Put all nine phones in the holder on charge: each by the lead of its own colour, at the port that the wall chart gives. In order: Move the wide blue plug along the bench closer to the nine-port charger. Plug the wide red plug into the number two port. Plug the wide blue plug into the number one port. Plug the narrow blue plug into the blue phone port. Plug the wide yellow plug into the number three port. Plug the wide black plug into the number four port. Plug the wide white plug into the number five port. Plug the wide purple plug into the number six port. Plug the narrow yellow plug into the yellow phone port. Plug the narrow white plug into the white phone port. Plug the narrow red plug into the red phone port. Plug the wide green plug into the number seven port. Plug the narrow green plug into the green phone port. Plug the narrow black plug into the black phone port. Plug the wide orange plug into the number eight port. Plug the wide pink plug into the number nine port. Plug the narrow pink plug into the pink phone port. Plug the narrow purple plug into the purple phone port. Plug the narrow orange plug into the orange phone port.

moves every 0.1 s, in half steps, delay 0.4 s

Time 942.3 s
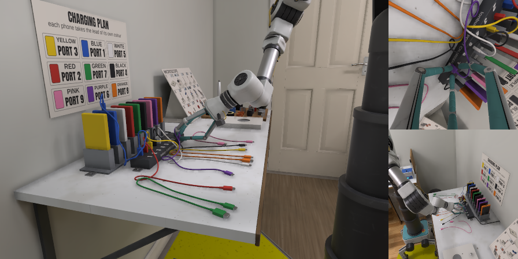C514 R486559465425562522441422518025t500492699i521513699m478512700e585453498

Rt500504499
Rt500504498
Rt500502497
Rt500500498
Rt500500498
Rt500501499
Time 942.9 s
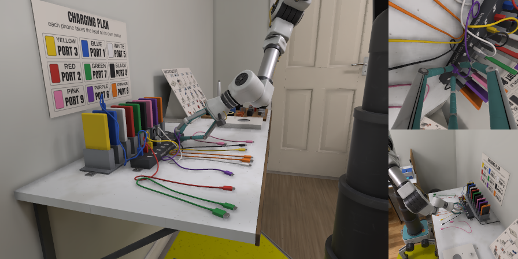C514 R487559465425562522440422518026t500494700i523513699m477513700e585453498

Rt500502501
Rt500504501
R497500500498502499500t500504501
R490498503495502486500t500504501e482480507
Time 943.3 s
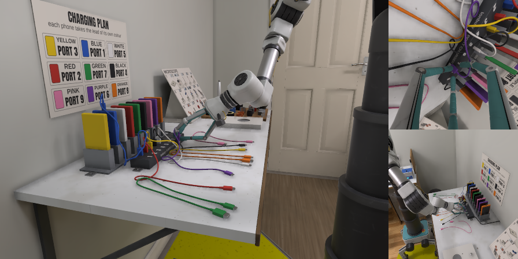C514 R486559465425562523441422518027t500492698i523513699m477513700e585453498

R484492505492500474500t500504501e470464513
R477490508491500466500t500503500e461452516
R474490508489500462500t500504498e456450512
R471490508489500462500t500504497e447448508
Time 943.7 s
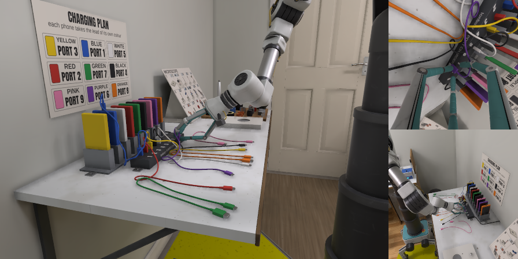C514 R487559465428566522437424519026t500494700i523513699m477513700e585453498

R471490508489500462500e440446503
R471492508489500462500t500506498e431444499
R474492508489500464500t500507498e432448494
R478494506492500477500e448462493
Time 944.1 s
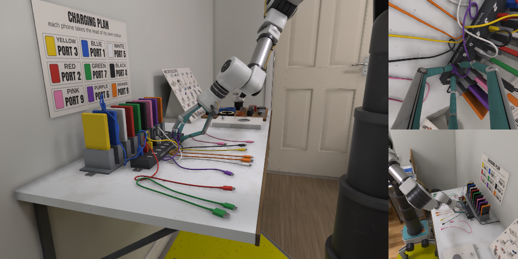C514 R485559465442580517424440523029t500490701i523513699m477513700e579444501

hold
hold
Rt500510497
Rt500509497
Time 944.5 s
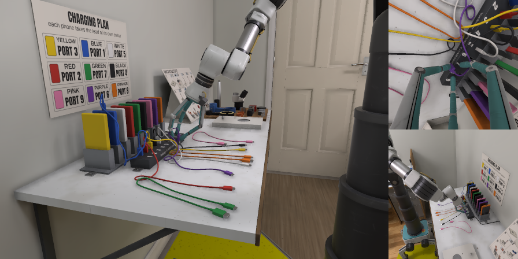C514 R484558466460591512413458526032t500485701i523513699m477513700e570435501

Rt500508497
Rt500507497
Rt500507497
Rt500506498
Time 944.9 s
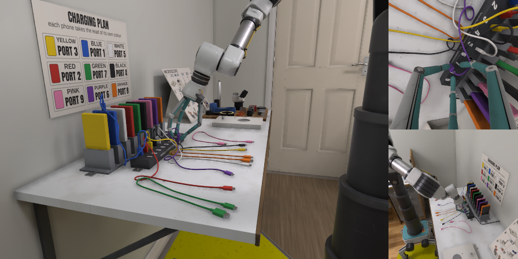C514 R483558466462592511412460526033t500484701i523513699m477513700e568435501

Rt500506498
Rt500506498
Rt500506498
Rt500506498
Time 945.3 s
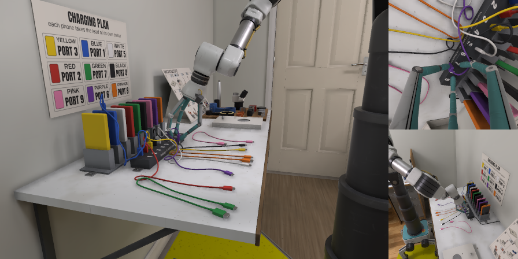C514 R483558466461592511412460526034t500482700i523513699m477513700e568434501

R496502502t500505498
R496502502500500500500
Rt500505498
Rt500505498
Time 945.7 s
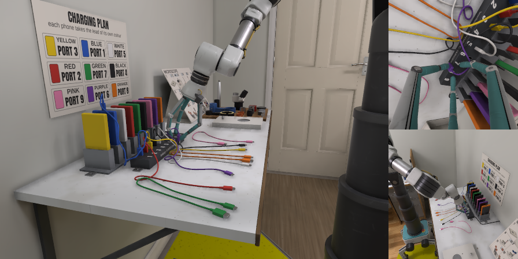C514 R483558466461591511412460526035t500481700i523513699m477513700e568435501

Rt500505498
hold
Rt500504498
hold
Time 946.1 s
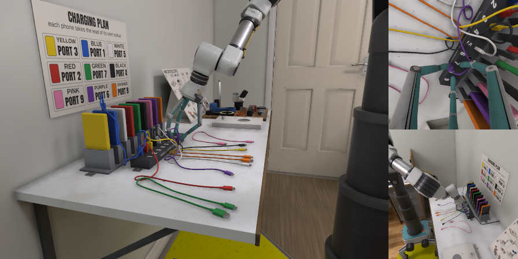C514 R483558466462592511412460526035t500481699i523513699m477513700e568434501

Rt500504498
hold
Rt500504498
hold
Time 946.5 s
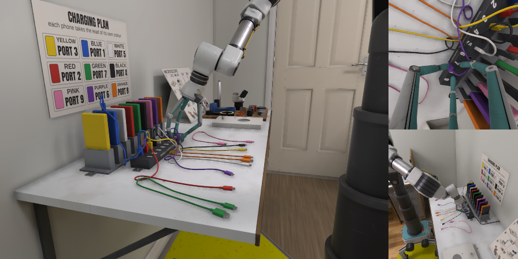C514 R482558466462592511412460526035t500481698i523513699m477513700e568434501

Rt500494502i498500500m503499499
Ri496498500m506497499
R500502500t500495502
Rt500498501i496498500m504498500
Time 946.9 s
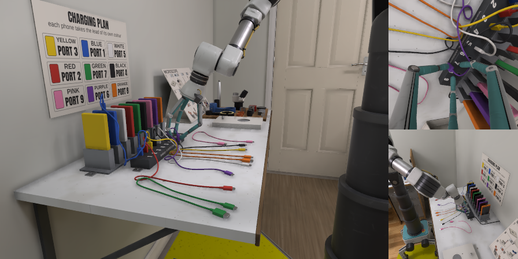C514 R482558466462592511412460526035t500481697i523513699m477513700e568434501

Ri496498500m504498500
hold
Ri496498500m504498500
Ri496498500m503498500
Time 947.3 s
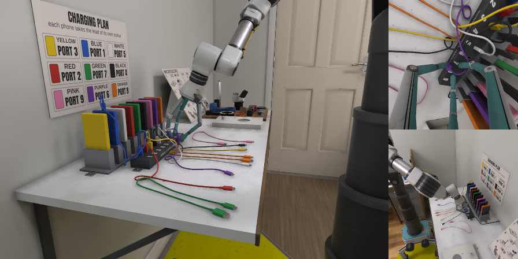C514 R482558466461592511412460526031t500474699i518510699m483510699e568434501

Rm503498500
Ri496498500m503498500
Rm503498501
R506502499i496498501m504498501
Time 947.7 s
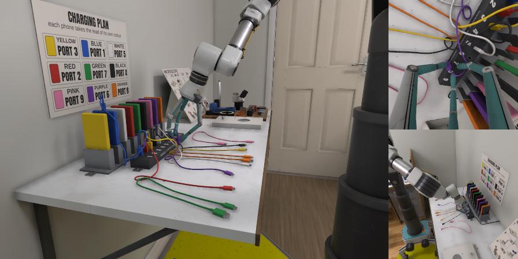C514 R482558466461592511412460526024t500474700i513507699m487507699e568434501

R506500499i496498500m504498500
R508500499i496498500m505497500
R508498499i495497500m505497500
R508500499i496498500m505497500
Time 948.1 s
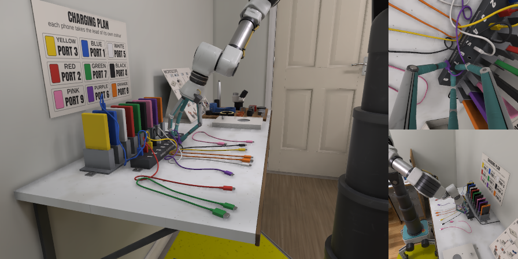C514 R482558466461592511412460526018t500474700i509505700m491505700e568435501

R508500499i495498500m506497499
R510500497i494497499m506497499
R511498496
R512498497t500505499i492497497m508497497
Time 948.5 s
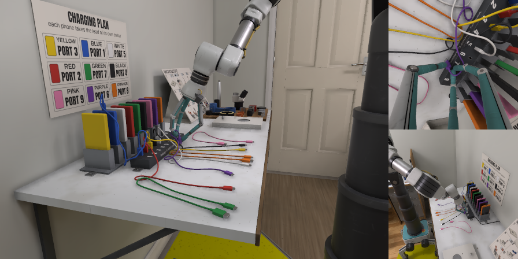C514 R483558466461592511412460526012t500474700i506502700m496502701e569434501

R512496497t500517495i478489489m523489488
R512496497t500503500i494499499m505499499
R512496497t500499501i494500498m507500498
Rt500501500i487498495m514497495
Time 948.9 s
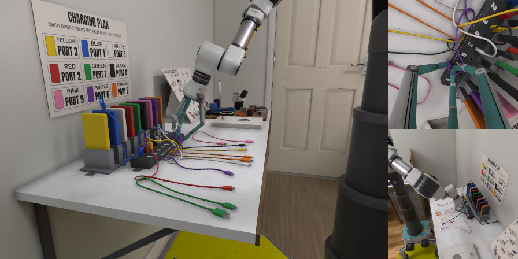C514 R485557465461592511412460526008t500478699i505500700m496499701e570434502

Rt500507498i485495494m516495493
Rt500499501i496501499m505501499
Rt500500502i494501499
Ri494501500
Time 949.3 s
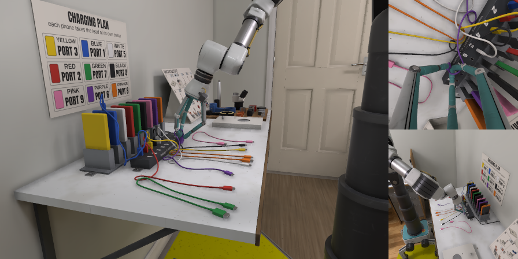C514 R486557465461592511412460526005t500482698i505499700m496498700e571434502

Rt500504501
R503500500t500504500
R511484498499500494500t500505500
R519464494495500486500t500505500e504478508
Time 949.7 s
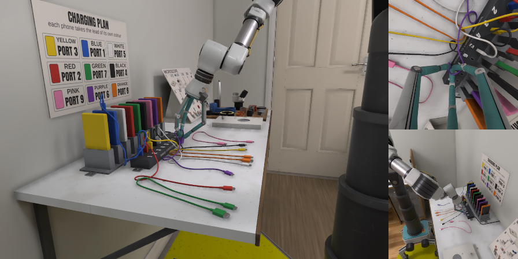C514 R486557465461592511412460526004t500484699i505500701m496499701e571434502

R528450483494502478500t500505500
R532452467492500471500t500506500i494499498
R534466445491500466500t500506499
R531480428489500462500t500507499
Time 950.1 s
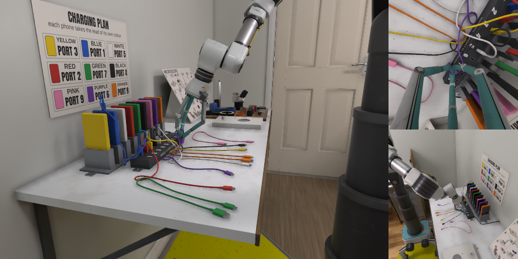C514 R488553464465593510411464527000t500490700i505500702m495500701e572432503

R528492416488500459500t500507499m506498498
R527494413488500459500t500507499
R527496413488500459500t500508499
R527496413487500460500t500518492i475485487m525486487e416494449
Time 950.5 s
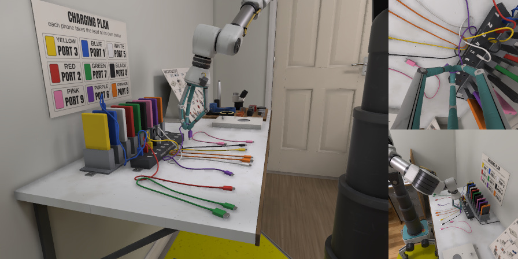C514 R494548456481598505406481529000t500493700i505502702m495501702e567427502

R528502416488500459500t500533483i458475473m542476473
R528506419488500459500t500542475i447469460m553469460
R528514426488500456500t500540477
R530522433486500455500
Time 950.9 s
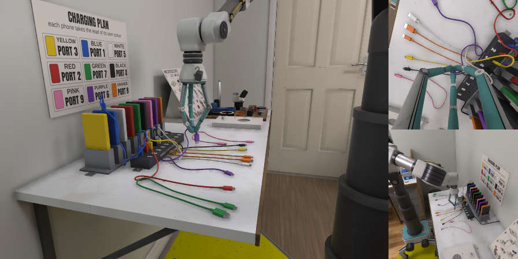C514 R501547439508600497405509529000t500496700i504503702m496503702e554425496

R529530444486500455500t500536480
R530538450485500456500
R528542456487500458500
R528546459487500458500
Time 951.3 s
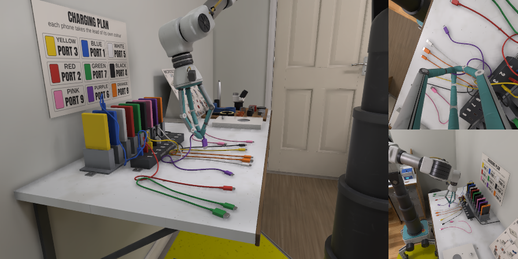C514 R506549427530595491409531528000t500501697i503504702m496504701e541428486

R526544465489500462500
R527542470491500468500
R523536480494500481500e482544441
R520532490497500490500
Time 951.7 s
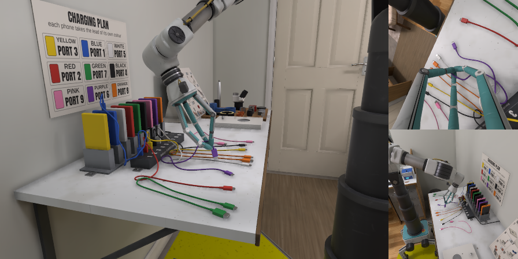C514 R512554418553583484421556524000t500501697i503504702m496504701e534438474

R515526496
R513524500
R507522500
R504520501
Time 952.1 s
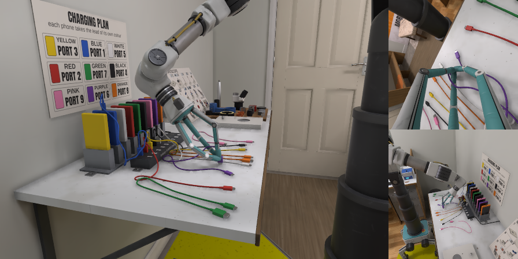C514 R516560414565573480430568521000t500501697i503504702m496504701e531447464

hold
hold
R502502501
hold
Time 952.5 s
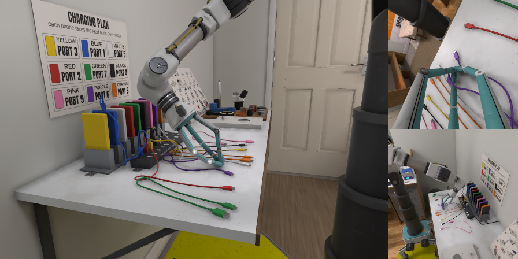C514 R518564413565573480430568521000t500501697i503504702m496504701e531449462

hold
hold
hold
hold
hold
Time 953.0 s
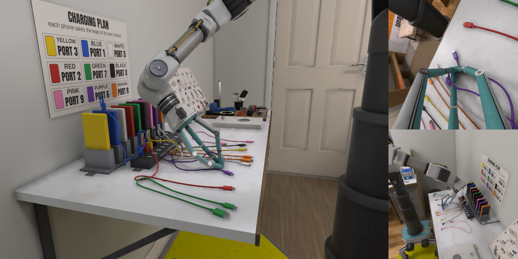C514 R517565413565573480430568521000t500501697i503504702m496504701e531450462

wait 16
R503496502t500535480i449468461m551468461
R503492502t500522488i463476474m538476474
Rt500497498i492493491m508493491
Rt500479502i515506498m486507498
Rt500480503i517509500m484509500
Ri515509502m485509502
hold
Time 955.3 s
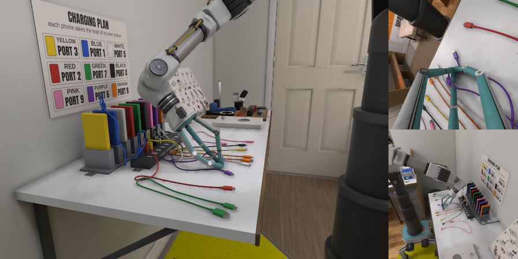C514 R517564414565573480430568521000t500498697i503504701m496503701e531449462

hold
hold
hold
hold
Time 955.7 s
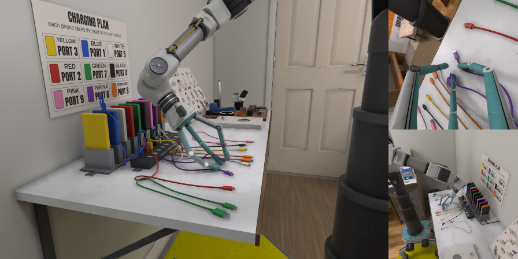C514 R517563414565573480430568521032t500477700i520511700m481511700e531449463

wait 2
R498492506
R496484512
R492478517
R494478518
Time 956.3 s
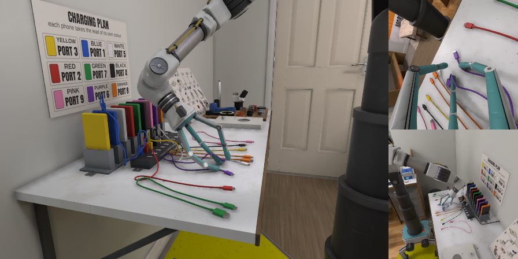C514 R517563414565573480430568521034t500477700i521512700m479512700e531449463

R491476518
R490476517
R490476517
R492476517
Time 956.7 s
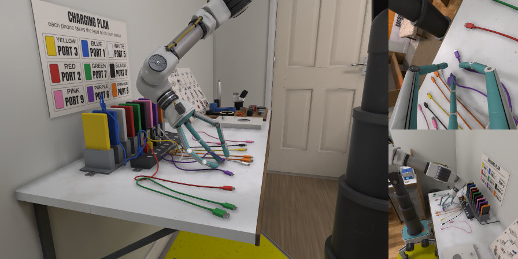C514 R516561415565573480430568521034t500477700i521512700m479512700e531447464

R494476518
R492478517
R496486512
hold
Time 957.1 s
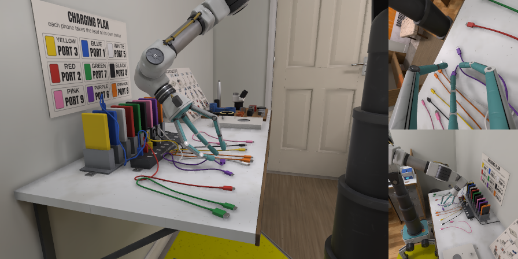C514 R514557418565573480430568521034t500477700i521512700m479512700e531444466

hold
R502500501
hold
Rt500514500i495497500m505497500
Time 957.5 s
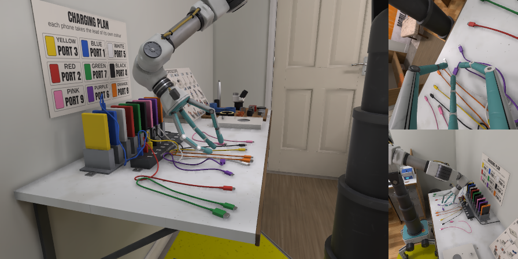C514 R513553421565573480430568521034t500477700i521512700m479512700e532443468

Rt500513500
Rt500513500
hold
hold
hold
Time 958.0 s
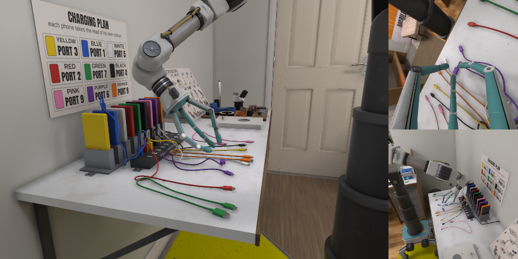C514 R513553421565573480430568521019t500490700i516509700m484509700e532443468

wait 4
R506502499500484500500e482500474
R508502499500468500500
R509502494500456500500
R511502496500452500500
R511502496499450502500
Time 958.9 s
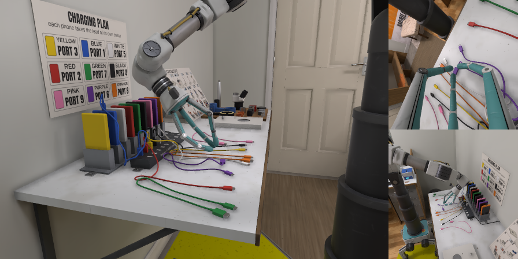C514 R513553421565573480430568521015t500494700i516509700m484509700e531443467

R512502497499450502500
R512502497500452500500e477498458
R514502495500452500500e477496458
R514502495500452500500
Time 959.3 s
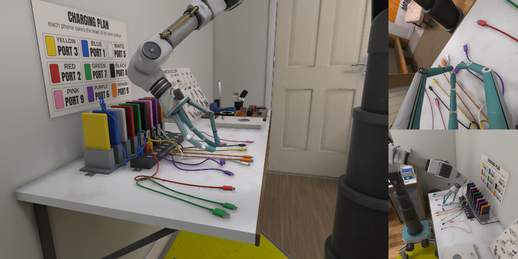C514 R514553421568573497427568503015t500494700i516509700m484509700e527443461

R514502495500450500500
R515502496500452500500
R515504496499452502500
R515504496499452502500
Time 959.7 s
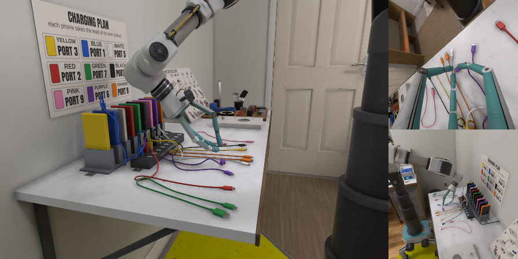C514 R516553421566573516429568481015t500494700i516509700m484509700e524442455

R515504496499450502500e484494468
R514504498502452501500
R514506498502452501500
R514508498500452500500
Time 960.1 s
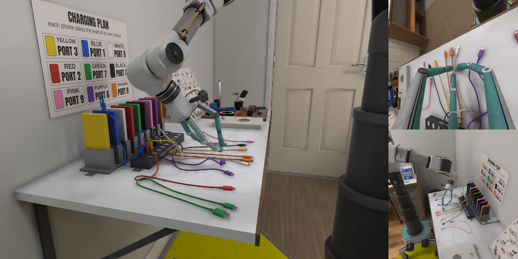C514 R517554422559573534437568462015t500494700i516509700m484509700e522441452

R516510499500452500500
R516510499499452502500
R516512499499452502500e504522491
R513516500499450502500e508524493
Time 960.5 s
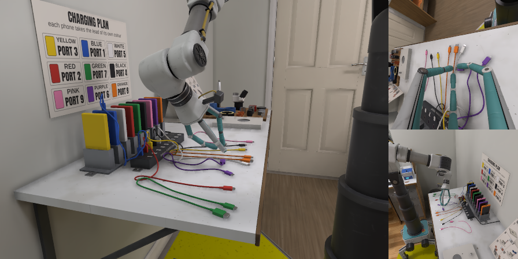C514 R518554422546574550451568445015t500494700i516509700m484509700e520440447

R511520498500452500500e507526488
R508522499500452500500e505522484
R508524499500454500500e514532495
R508518499500466500500e514528501
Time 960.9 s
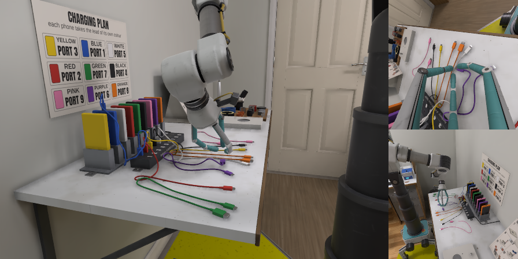C514 R520556423527574561471567432015t500494700i516509700m484509700e520443446

hold
hold
hold
hold
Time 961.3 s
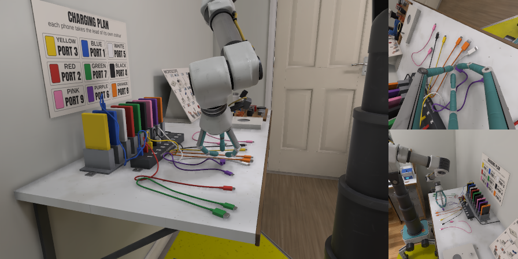C514 R519559422511574566488567427015t500494700i516509700m484509700e522447445

R503514502
R505524504499498502500
R506528502
R504524501
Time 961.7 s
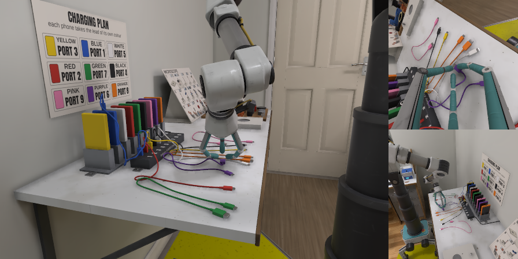C514 R519560422508574567492567426015t500494700i516509700m484509700e522448445

R504516501
hold
R502504501
Rm501501500
